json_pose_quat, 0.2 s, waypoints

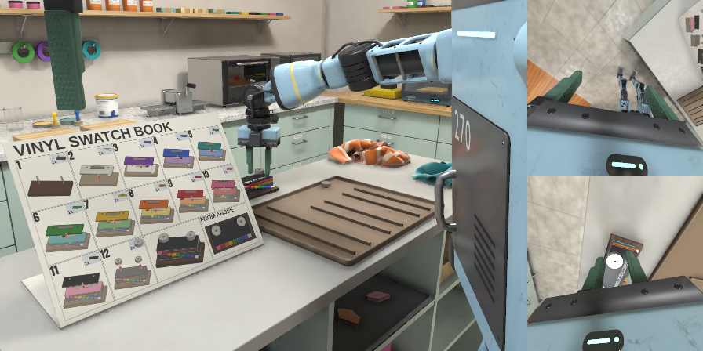R 476 -636 58, 0 0 -100, -100 8 0, 38. L 451 301 385, 0 0 -100, 0 -100 0, 110. Base. Camera 230 571 434, 18 -94 -30, -98 -19 0
{"right": {"position": [0.476, -0.636, 0.058], "rotation": [0.001, 0.678, -0.735, -0.001], "gripper": 0.038}, "left": {"position": [0.451, 0.301, 0.385], "rotation": [0.000, 1.000, 0.000, 0.002], "gripper": 0.110}, "base": [0.000, 0.000, 0.000]}

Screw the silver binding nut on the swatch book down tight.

{"right": {"position": [0.476, -0.636, 0.059], "rotation": [0.001, 0.828, -0.560, -0.001]}}
